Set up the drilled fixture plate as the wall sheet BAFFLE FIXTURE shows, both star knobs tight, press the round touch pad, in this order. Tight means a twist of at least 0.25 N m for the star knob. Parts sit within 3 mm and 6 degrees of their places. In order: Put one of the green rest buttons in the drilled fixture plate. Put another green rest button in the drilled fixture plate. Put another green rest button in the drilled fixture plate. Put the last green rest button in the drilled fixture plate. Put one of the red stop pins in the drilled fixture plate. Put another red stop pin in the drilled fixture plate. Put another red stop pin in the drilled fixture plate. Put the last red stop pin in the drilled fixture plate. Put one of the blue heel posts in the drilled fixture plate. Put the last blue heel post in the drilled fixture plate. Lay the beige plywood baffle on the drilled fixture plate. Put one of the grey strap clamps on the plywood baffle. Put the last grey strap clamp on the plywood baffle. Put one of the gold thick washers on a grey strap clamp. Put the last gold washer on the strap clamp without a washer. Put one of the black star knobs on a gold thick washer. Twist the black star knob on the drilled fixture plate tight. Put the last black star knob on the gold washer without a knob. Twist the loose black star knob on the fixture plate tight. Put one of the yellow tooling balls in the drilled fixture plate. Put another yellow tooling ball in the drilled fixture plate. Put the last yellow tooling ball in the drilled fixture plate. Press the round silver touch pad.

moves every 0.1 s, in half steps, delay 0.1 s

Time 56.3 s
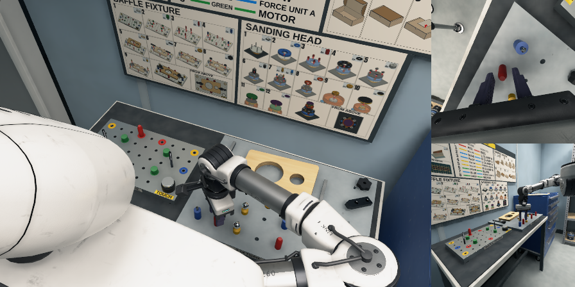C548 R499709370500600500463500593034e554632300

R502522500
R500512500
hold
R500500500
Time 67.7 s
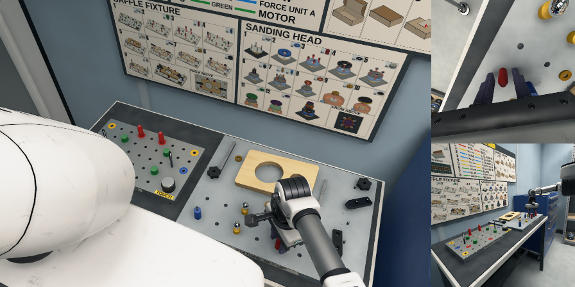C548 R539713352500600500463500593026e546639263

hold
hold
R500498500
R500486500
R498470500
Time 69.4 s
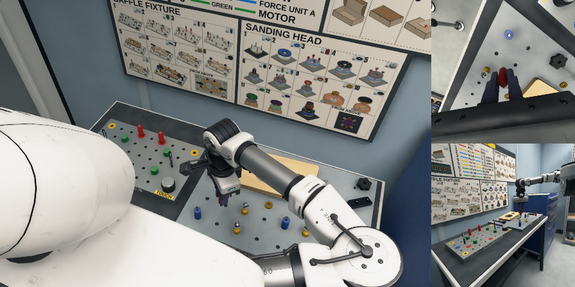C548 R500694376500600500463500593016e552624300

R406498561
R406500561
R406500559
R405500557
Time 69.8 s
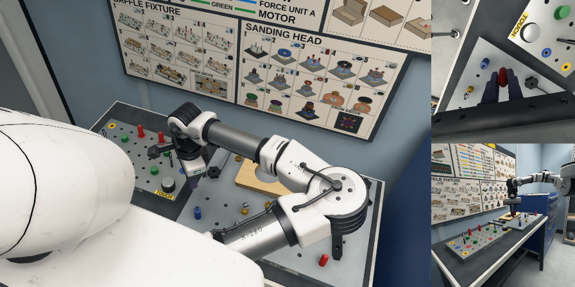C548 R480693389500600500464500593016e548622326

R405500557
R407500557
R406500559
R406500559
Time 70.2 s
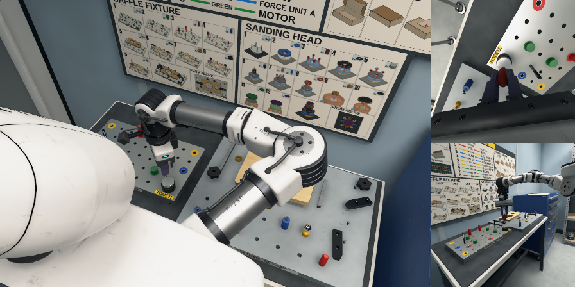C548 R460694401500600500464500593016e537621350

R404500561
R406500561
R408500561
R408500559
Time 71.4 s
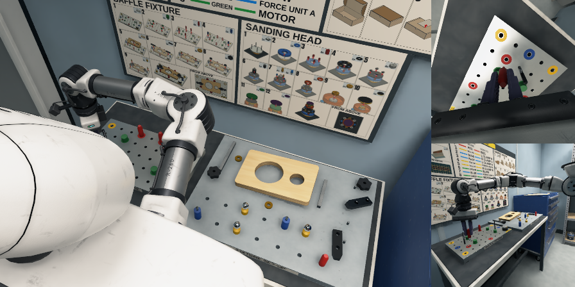C548 R408700433500600500464500593016e486631388

R496532506
R500522502
hold
hold
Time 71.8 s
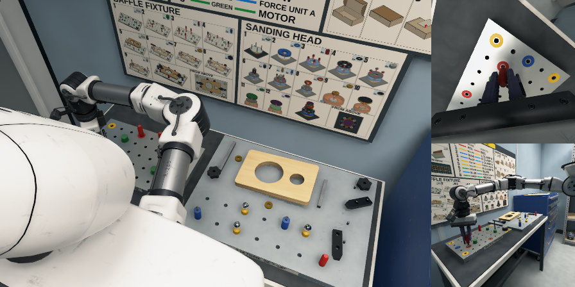C548 R406707435500600500463500593016e483635389

R502500500
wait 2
R500502500
R500506500
R500510500
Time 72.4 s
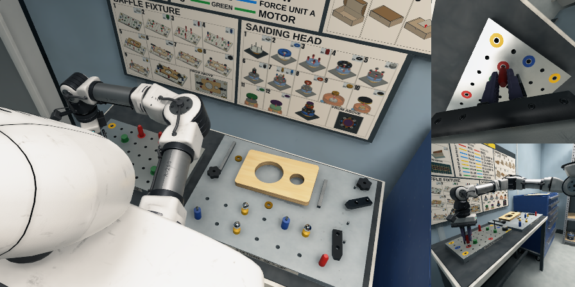C548 R406707435500600500463500593016e483635389

R500510500
R500510500
R502512500
R502512500
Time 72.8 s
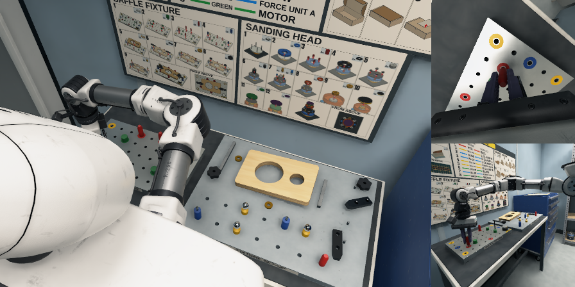C548 R406710435500600500463500593016e483636389

R502512500
R502512500
R502510500
hold
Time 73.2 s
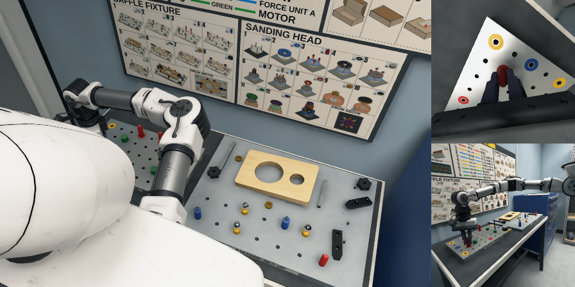C548 R406712435500600500463500593016e483637390

hold
R500500500500500500500
hold
hold
hold
R500500500500500500518
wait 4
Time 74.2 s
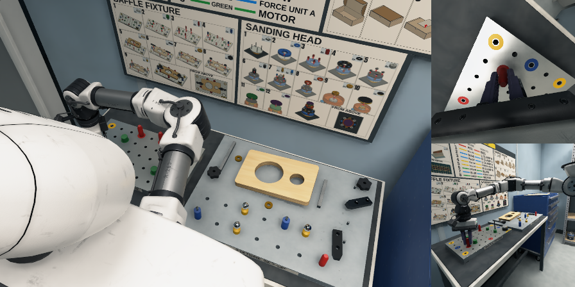C548 R406712435499600500463499593017e483638390

R500500500
R500498500
R500486500500500498500
R500470500
R504446498
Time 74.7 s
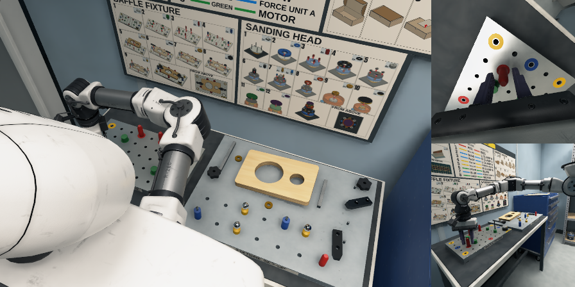C548 R406711435500600500463500593034e483637390

R514430492
R537424479
R561430466
R583448454
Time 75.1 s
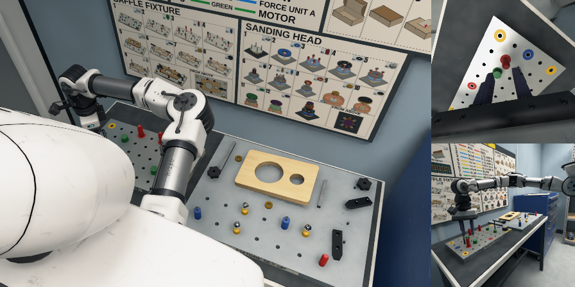C548 R409698433500600501463500593034e487630387

R591468448
R595486443
R594494441
R598500439
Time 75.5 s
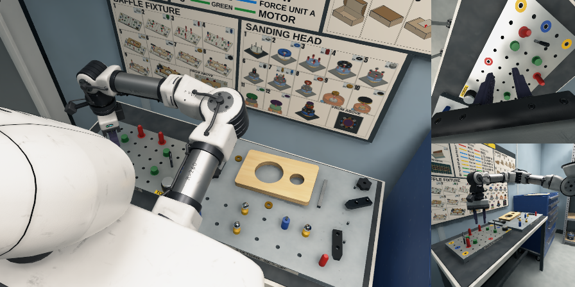C548 R427690423500600501463499593034e506623378

R600500441
R598498441
R596498441
R598500441
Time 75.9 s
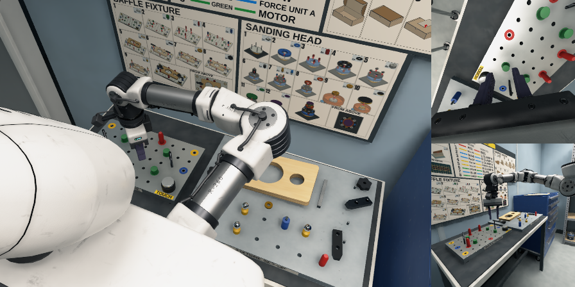C548 R448690410500600501463499593034e525621364

R600504439
R602504439
R602504441
R600500441
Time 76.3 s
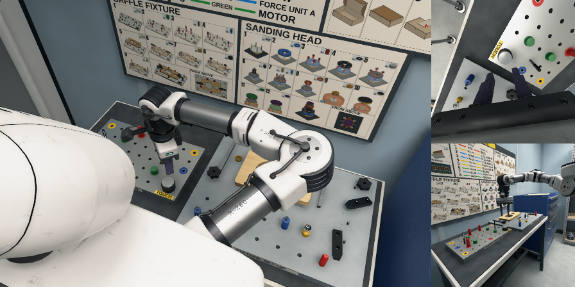C548 R468690398500600501463499593034e540621343

R601500443
R601500443
R601500445
R599498443
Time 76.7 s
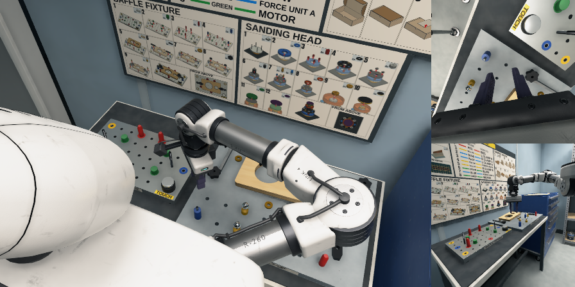C548 R489690386500600501463499593034e550623318

R599498443
R597500443
R597500443
R599498443
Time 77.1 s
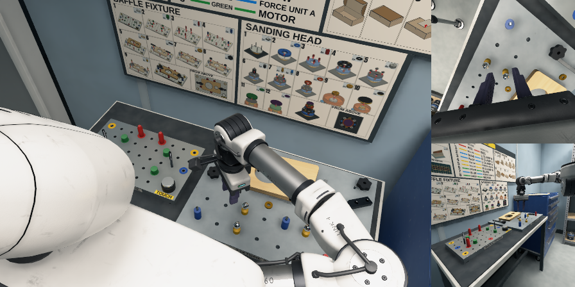C548 R510690373500600501463499593034e552626293

R598498441
R596498441
R597500443
R597502443
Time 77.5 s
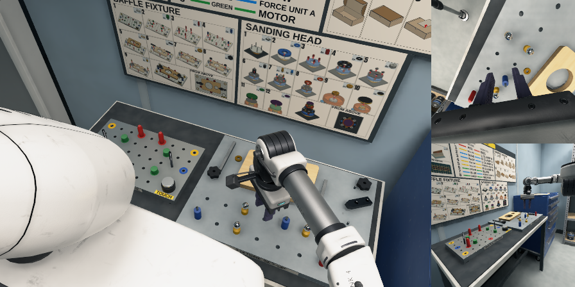C548 R528689363500600501463499593034e548630272

R597506443
R595514445
R591520448
R577528454
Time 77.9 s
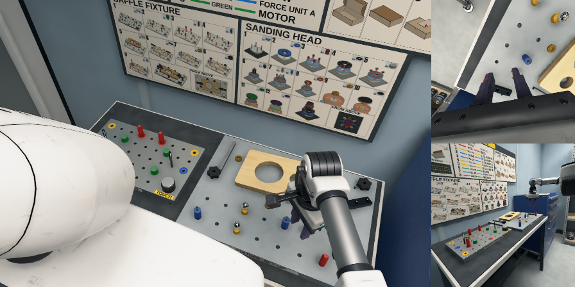C548 R551691349500600501463499593034e543633259

R561536464
R539542477
R522542487
R510534494
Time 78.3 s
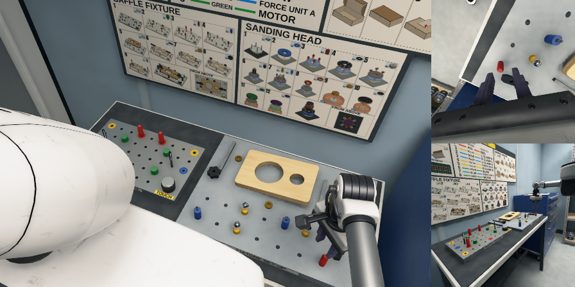C548 R564698341500600500463500593034e541638254

R504524498
R502512500
R500504502
hold
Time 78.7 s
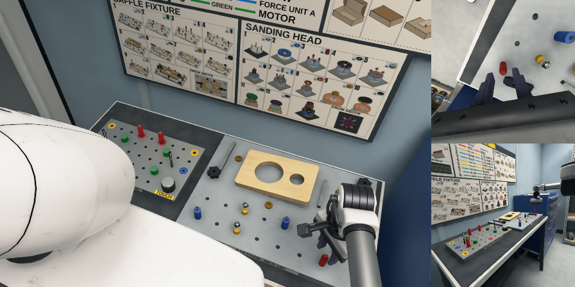C548 R565703341500600500463500593034e541641253

hold
R502514500
R504528500
R504536500
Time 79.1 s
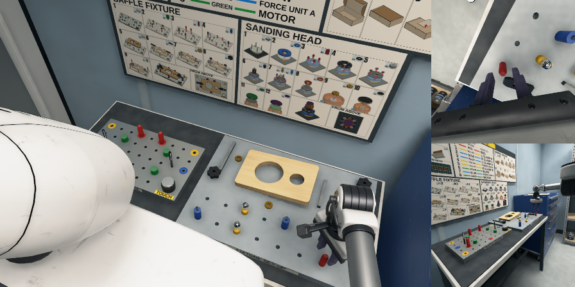C548 R565705341500600500463500593034e541641254

R502536500
R500530500
R500524500
hold
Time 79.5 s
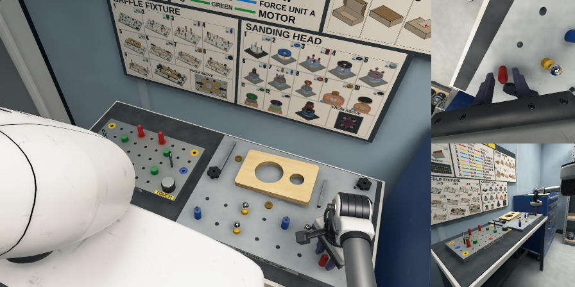C548 R566711341500600500463500593034e541644254

R500504500
hold
R498500500500500500472
hold
R500500500
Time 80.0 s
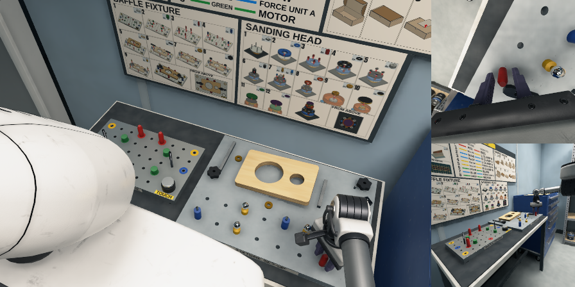C548 R566713341500600500463500593034e541645254

hold
hold
hold
hold
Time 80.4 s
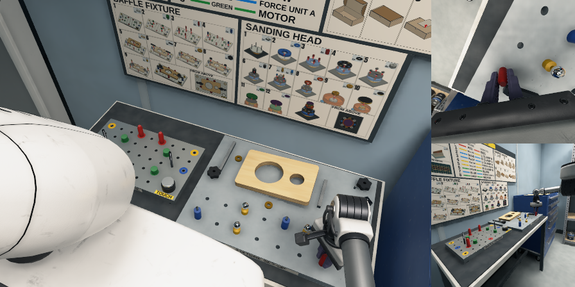C548 R566713341500600500463500593016e542645254

hold
R500492500
R500478500
R496458502
R492440506
R474432515
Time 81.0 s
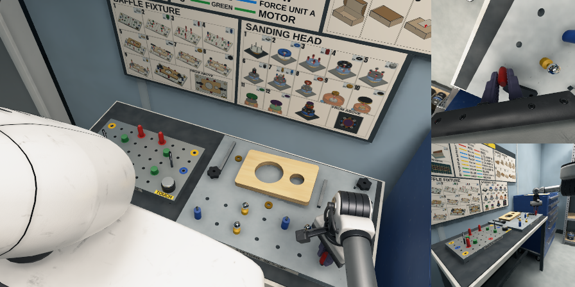C548 R566709341500600500463500593016e541643254

R447436527
R423452540
R411472546
R407486549
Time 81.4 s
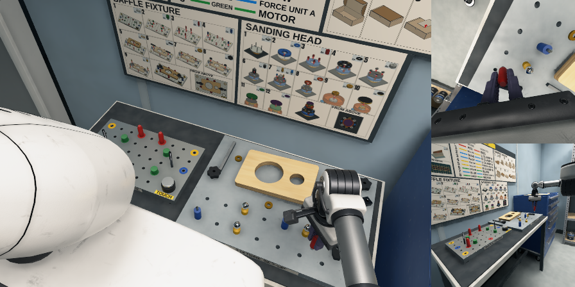C548 R556696346501600500464500593016e542636257

R405494551
R403496551
R403498553
R403498553
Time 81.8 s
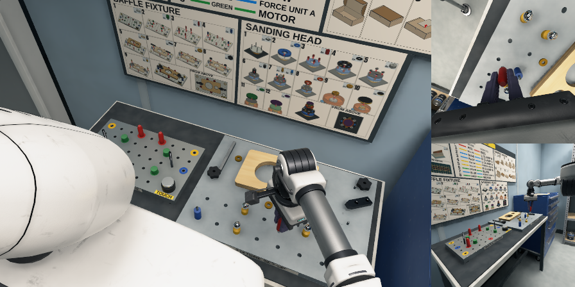C548 R538694355501600500463500593016e547632267

R401498555
R401498553
R401500551
R401500551
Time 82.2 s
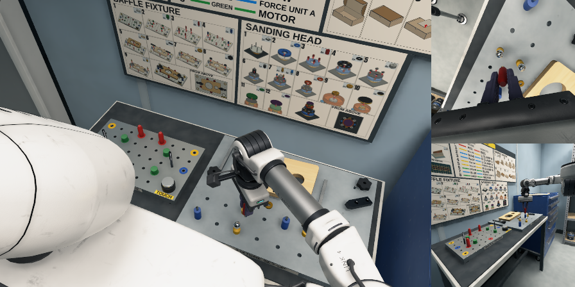C548 R518694367501600500463500593016e552629286

R403498551
R405498551
R405498551
R405498553
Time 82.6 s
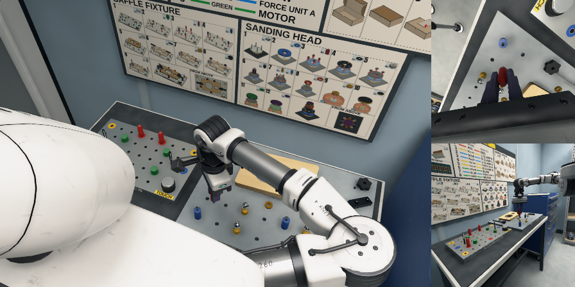C548 R495694379501600500463500593016e552627309

R405498555
R403500553
R401500551
R401500549
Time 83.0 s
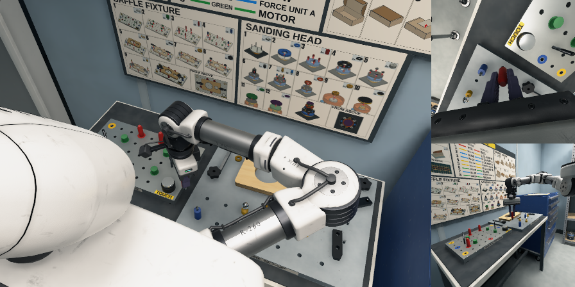C548 R478693389501600500463500593016e546624335

R401500551
R401502551
R401504551
R407510549
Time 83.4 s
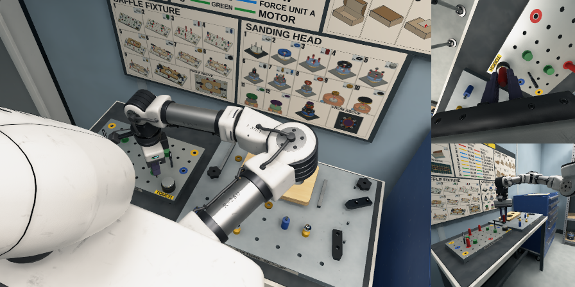C548 R454694401501600500463500593016e532624357

R413516546
R423522540
R437528534
R455534525
